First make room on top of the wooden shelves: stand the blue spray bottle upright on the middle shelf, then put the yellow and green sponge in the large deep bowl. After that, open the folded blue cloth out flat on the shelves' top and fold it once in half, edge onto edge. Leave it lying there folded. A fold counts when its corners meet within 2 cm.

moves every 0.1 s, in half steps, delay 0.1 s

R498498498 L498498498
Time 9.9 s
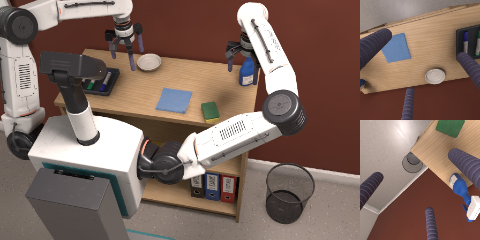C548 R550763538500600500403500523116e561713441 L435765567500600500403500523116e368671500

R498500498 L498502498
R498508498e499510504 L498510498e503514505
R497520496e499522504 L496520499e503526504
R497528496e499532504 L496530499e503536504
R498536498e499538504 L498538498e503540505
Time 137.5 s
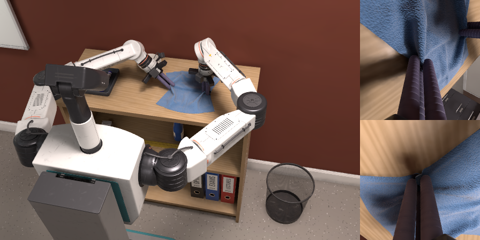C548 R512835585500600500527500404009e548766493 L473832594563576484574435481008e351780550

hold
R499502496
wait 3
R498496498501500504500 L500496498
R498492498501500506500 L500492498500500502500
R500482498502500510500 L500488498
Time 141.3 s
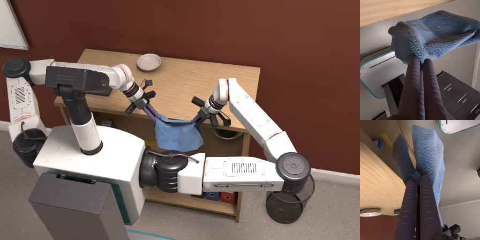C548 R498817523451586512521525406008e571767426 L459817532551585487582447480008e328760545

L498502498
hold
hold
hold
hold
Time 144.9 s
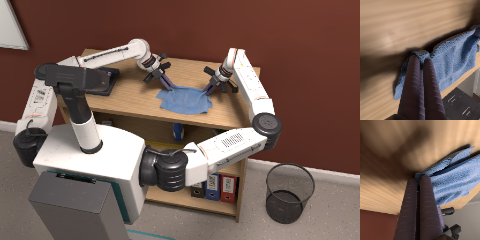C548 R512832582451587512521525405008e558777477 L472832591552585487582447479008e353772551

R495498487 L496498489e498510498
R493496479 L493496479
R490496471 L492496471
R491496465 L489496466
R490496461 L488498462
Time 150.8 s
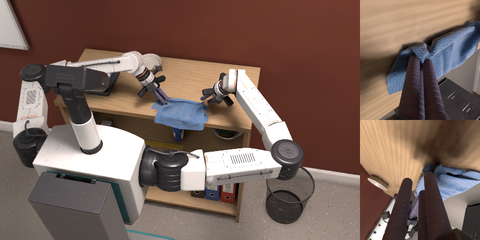C548 R509822563454579541560562449024e570774443 L467831570552585487582447479008e340771549

R491522496
R496520499
R496516499
R496510499
R498506498
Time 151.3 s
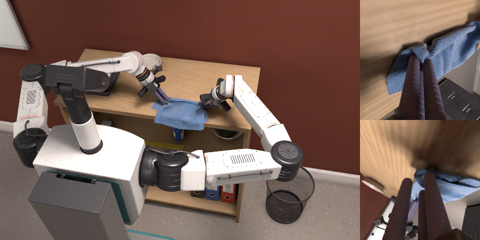C548 R507828562454579540560562449024e570775443 L467831570552585487582447479008e340771549

R498502498
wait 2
R498498498
R498500498
R498502498
R498504498
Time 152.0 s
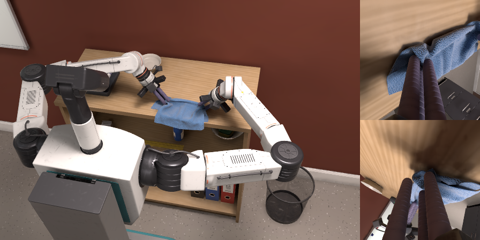C548 R507830562454579540560562449024e570775443 L467831570552585487582447479008e340771549

R498504498
R498504498
R500502498
R500504498
hold
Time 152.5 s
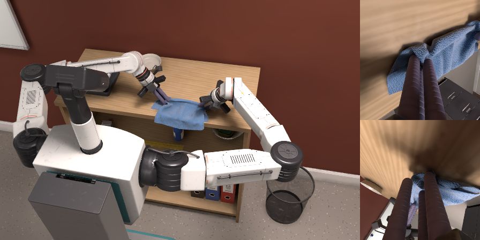C548 R507831562454579541560562449024e570775443 L467831570552585487582447479008e340771549

R498498498
hold
hold
hold
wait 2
R500500498500502500500
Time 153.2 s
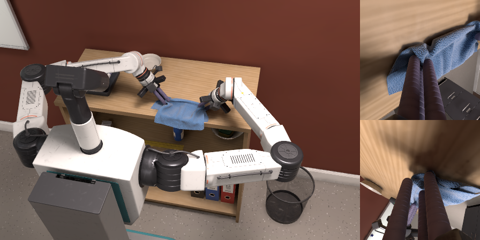C548 R507831562454579541560562449024e570775443 L467831570552585487582447479008e340771549

hold
R504500497
R508502498
R514502499
R518502498498500500500 L498498498500500500504
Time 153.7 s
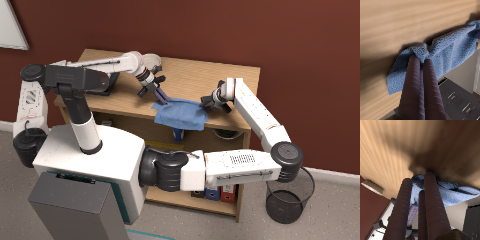C548 R509831562454579541559562448024e570775443 L467831570552585487582447479008e340771549

R518502498
R516502499 L498500498500500500510
R512502499
R508502498 L498502498
R504502499
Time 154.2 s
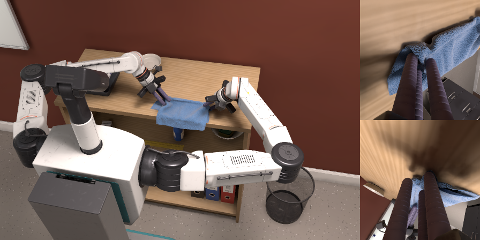C548 R513831562453579540559562448024e570775442 L467831570552585487582447479018e340771549

L498502500500500500503
hold
hold
L496494499
L492488500500500500503
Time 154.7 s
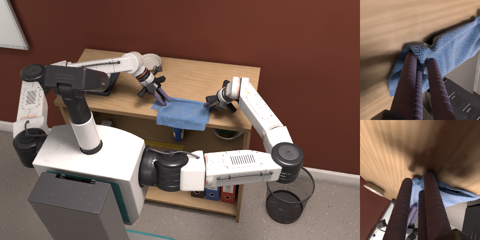C548 R513831562453579540559562448024e570775442 L467832570552585487582447479021e340772549

L488480502502500500500
L484474503504502499500
L481472506506504499500
L484474510510508498500
L488478511518512496500
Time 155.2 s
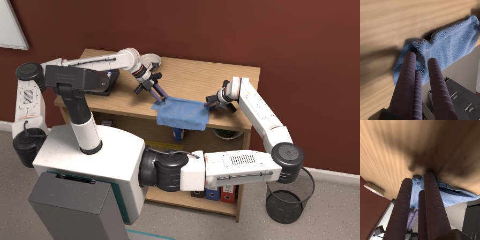C548 R513831562453579540559562448024e570775442 L464826571552585489581447475024e337769548

L490484512524514497500e487502497
L495488513526516497500e489510496
L497490513528516496500
L495490513527516494500
L494492511527518494500
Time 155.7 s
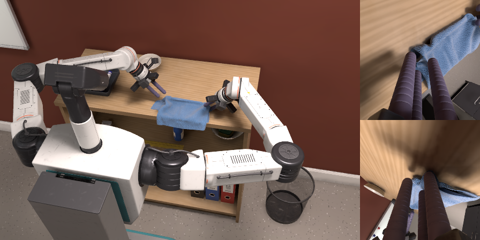C548 R514831562453579540559562448024e570774442 L462822575554584502574453452024e333768547

L497488513528518496500
L497488513528516496500
L497490513523514495500
L498492509520512496500e489512496
L497494505516510497500e493512497
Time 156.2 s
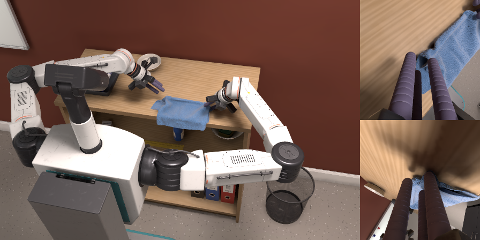C548 R514831562454579540559562448024e570774442 L461820579558580513563465431024e329769546

L498494502510506498500
hold
L498498500
hold
hold
L493502487
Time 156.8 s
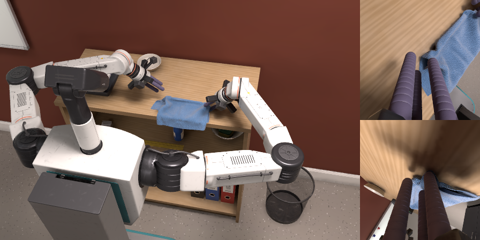C548 R514831562454579540559561448024e570775442 L461820579560579516560469427024e328770545

L487506476
L480512465
L478518456e479514490
L478524456e477522488
L482528461
